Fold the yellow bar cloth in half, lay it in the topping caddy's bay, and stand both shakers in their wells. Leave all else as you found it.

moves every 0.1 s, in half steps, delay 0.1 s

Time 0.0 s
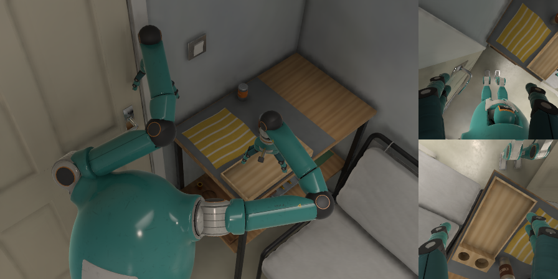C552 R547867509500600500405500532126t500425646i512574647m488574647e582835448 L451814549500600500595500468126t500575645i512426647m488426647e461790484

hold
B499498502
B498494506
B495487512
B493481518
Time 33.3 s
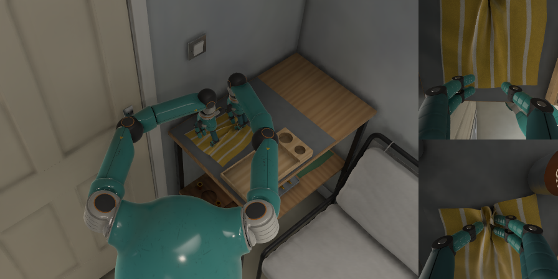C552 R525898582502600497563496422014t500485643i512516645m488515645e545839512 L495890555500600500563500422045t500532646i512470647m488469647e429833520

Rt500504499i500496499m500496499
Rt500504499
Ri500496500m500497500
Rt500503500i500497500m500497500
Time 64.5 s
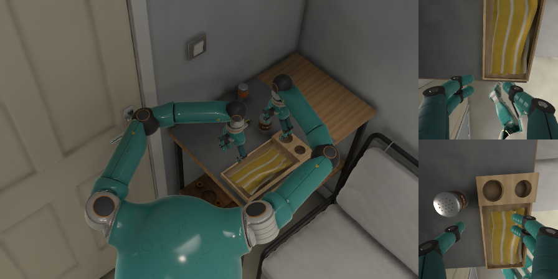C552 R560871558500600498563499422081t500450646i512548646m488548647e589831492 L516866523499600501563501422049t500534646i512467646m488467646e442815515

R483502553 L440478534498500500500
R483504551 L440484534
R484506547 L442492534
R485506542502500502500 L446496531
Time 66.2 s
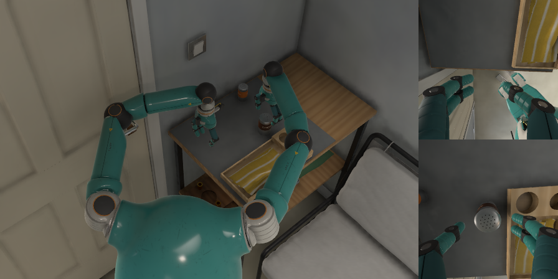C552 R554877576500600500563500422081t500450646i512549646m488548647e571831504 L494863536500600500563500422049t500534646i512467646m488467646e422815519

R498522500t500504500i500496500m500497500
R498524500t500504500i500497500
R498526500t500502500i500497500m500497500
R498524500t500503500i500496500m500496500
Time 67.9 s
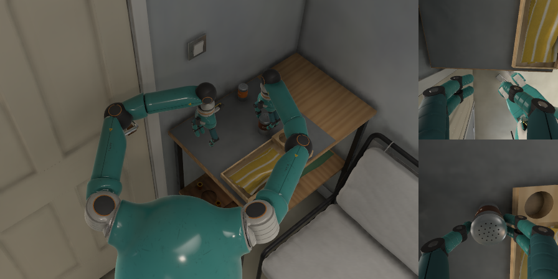C552 R554885576500600500563500422049t500466646i512533647m488532647e572836504 L494863536500600500563500422049t500534646i512467646m488467646e422815519

Rt500502500i500499500m500499500
Rt500506498i500495499m500497499
Rt500511498i500492499m500494499
Rt500512497i500490498m500491498
hold
Rt500511497i500490498m500491498
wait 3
R500494500
R500488502
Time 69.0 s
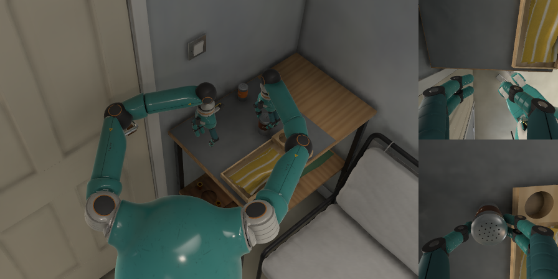C552 R553885576500600500563500422047t500468645i512533646m488531646e572836504 L494863536500600500563500422049t500534646i512467646m488467646e422815519

R500482502
R498480500
R500472498
R502466498
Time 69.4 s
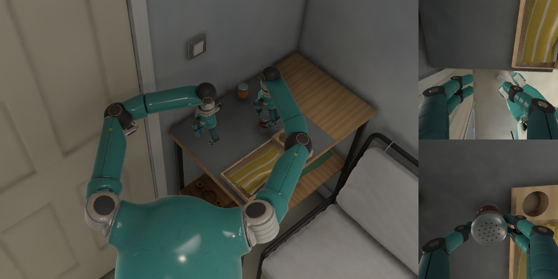C552 R553881576500600500563500422047t500468645i512533646m488531646e572834504 L494863536500600500563500422049t500534646i512467646m488467646e422815519

R509464494
R518468488
R523478484
R527486482
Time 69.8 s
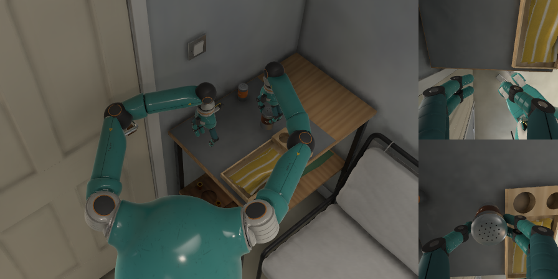C552 R557874574500600500563500422047t500468645i512533646m488531646e575830503 L494863536500600500563500422049t500534646i512467646m488467646e422815519

R530490477
R531492474
R531494474
R531494474
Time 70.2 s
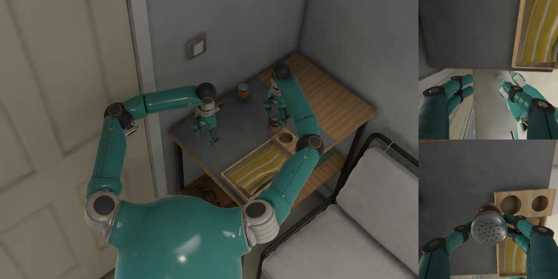C552 R562872569500600500563500422047t500468645i512533646m488531646e580830499 L494863536500600500563500422049t500534646i512467646m488467646e422815519

R530498477
R532502476
R530502477
R526504480
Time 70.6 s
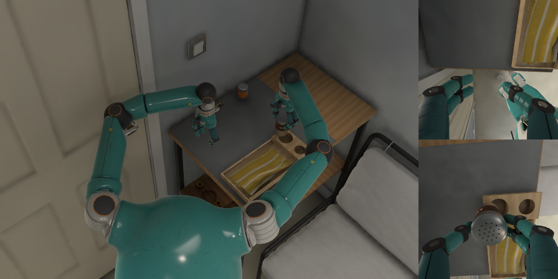C552 R570872563500600500563500422047t500468645i512533646m488531646e589830493 L494863536500600500563500422049t500534646i512467646m488467646e422815519

R521506485
R516508490
R509510494
R503508495
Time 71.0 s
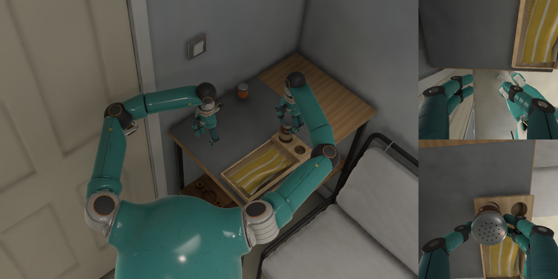C552 R573874561500600500563500422047t500468645i512533646m488531646e592831490 L494863536500600500563500422049t500534646i512467646m488467646e422815519

R502504498
hold
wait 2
R500500498
R499500496
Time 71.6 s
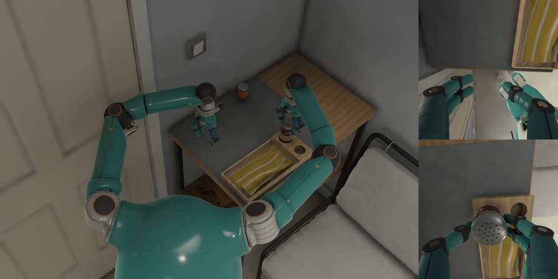C552 R574875560500600500563500422047t500468645i512533646m488531646e592831489 L494863536500600500563500422049t500534646i512467646m488467646e422815519

R501502496
R501504496
R500506498
R498508500
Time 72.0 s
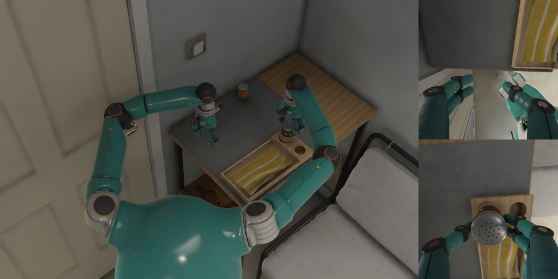C552 R574876559500600500563500422047t500468645i512533646m488531646e593831489 L494863536500600500563500422049t500534646i512467646m488467646e422815519

R498510500
R500510500
R500510500
R498510500
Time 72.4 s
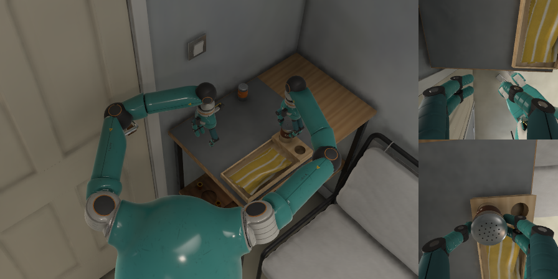C552 R574878560500600500563500422047t500468645i512533646m488531646e593833488 L494863536500600500563500422049t500534646i512467646m488467646e422815519

R498506500
hold
hold
R502504498
R502508498
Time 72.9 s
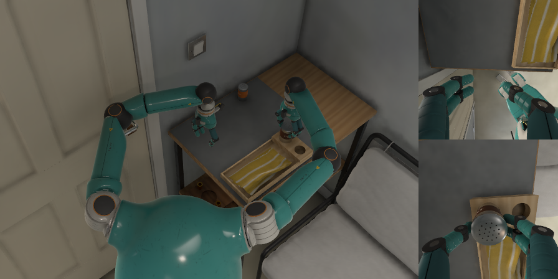C552 R573879560500600500563500422047t500468645i512533646m488531646e593833488 L494863536500600500563500422049t500534646i512467646m488467646e422815519

R500510500
R498510502
R498510500
R500508500
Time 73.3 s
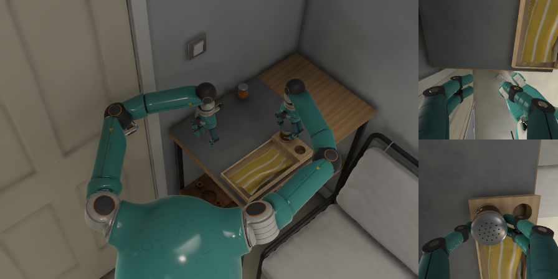C552 R573881560500600500563500422047t500468645i512533646m488531646e593834488 L494863536500600500563500422049t500534646i512467646m488467646e422815519

R502506500
R502504500
R502504500
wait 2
Rt500506499i500495499m500496499
Rt500501500i500500501m500500501
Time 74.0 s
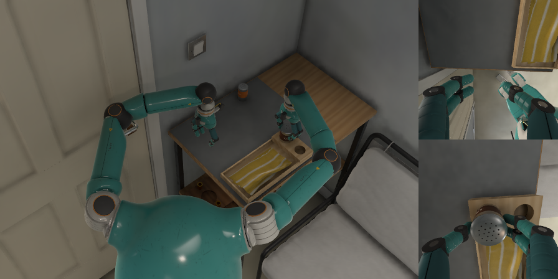C552 R573882560500600500563500422048t500467645i512533646m488531646e593835488 L494863536500600500563500422049t500534646i512467646m488467646e422815519

Rt500499500i500502500m500502500
Rt500497500i500503500m500503500
Rt500496500i500504500m500504500
Rt500492500i500507500m500508500
R500500500t500492500i500507500m500509500
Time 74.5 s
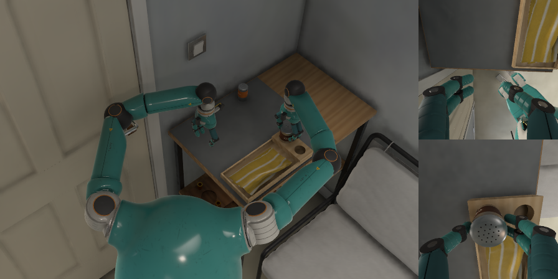C552 R574883559500600500563500422057t500463645i512537647m488535647e593835488 L494863536500600500563500422049t500534646i512467646m488467646e422815519

hold
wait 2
Rt500497500i500503500m500503500
R500498498
R500492498t500498500i500502500
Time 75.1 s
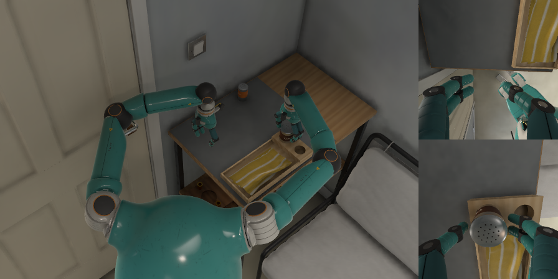C552 R574883559500600500563500422069t500456645i512542646m488542646e593835488 L494863536500600500563500422049t500534646i512467646m488467646e422815519

R502482500
R502474500
R500470500
R498466500
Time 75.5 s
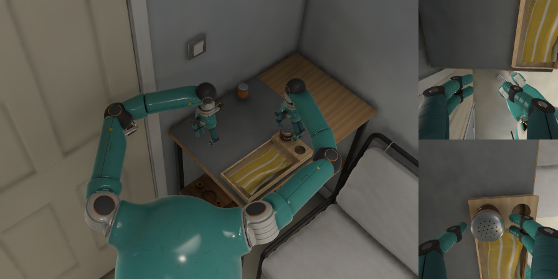C552 R574879559500600500563500422072t500455645i512544646m488544646e593832488 L494863536500600500563500422049t500534646i512467646m488467646e422815519

R496462501
R497470503
R498486502
hold
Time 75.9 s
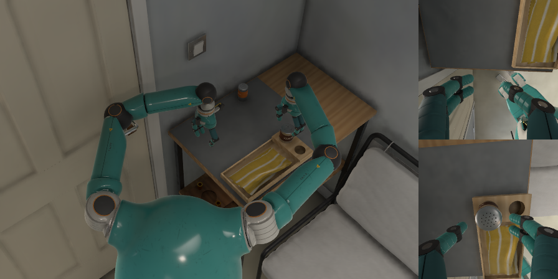C552 R573872559500600500563500422072t500455645i512544646m488544646e592830489 L494863536500600500563500422049t500534646i512467646m488467646e422815519

R500500500
hold
R497496503502498500500
R494490508504494499500
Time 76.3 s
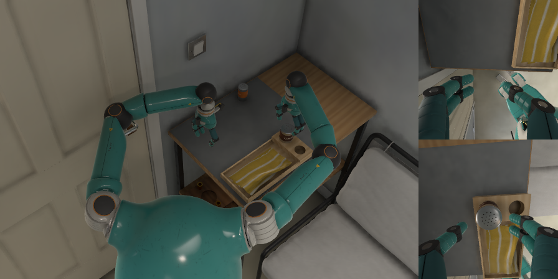C552 R573872560500600500563500423072t500455645i512544646m488544646e592830489 L494863536500600500563500422049t500534646i512467646m488467646e422815519

R489484515507490496500
R482480521511486495500
R475482526513480495500
R471488533517476494500
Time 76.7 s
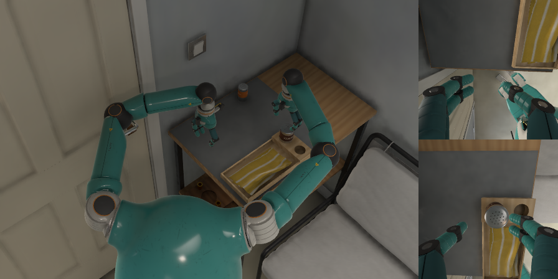C552 R570868563502600507570503428072t500455645i512544646m488544646e591829490 L494863536500600500563500422049t500534646i512467646m488467646e422815519

R466494539519476492500
R466498539519476492500
R464498539519476494500
R462498540519474494500
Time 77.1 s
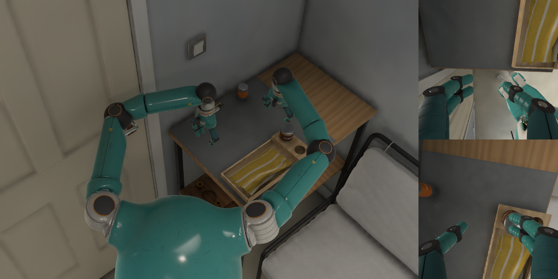C552 R562867573506597523583508446073t500455645i512544646m488544646e587829494 L494863536500600500563500422049t500534646i512467646m488467646e422815519

R462498540519474494500t500502500i500498500m500498500
R462498540519476494500t500506500i500496500m500495500
R462500540519476492500t500502500i500499500m500498500
R464500541519474492500t500506500i500495500m500495500
